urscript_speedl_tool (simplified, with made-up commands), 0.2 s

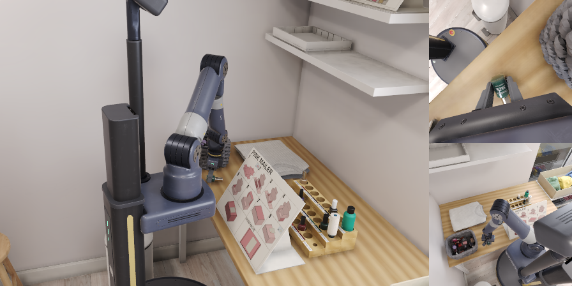R 24 1014 1720, -12 99 1, 11 0 99, 30. Base. Camera 1034, 2 44 90, 100 -4 0

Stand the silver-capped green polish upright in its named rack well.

speedl(in_tool([-0.004, -0.002, -0.001, 0.00, 0.00, 0.00]), a=5)
rq_move(152)
set_base([0.000, 0.000, 0.00])
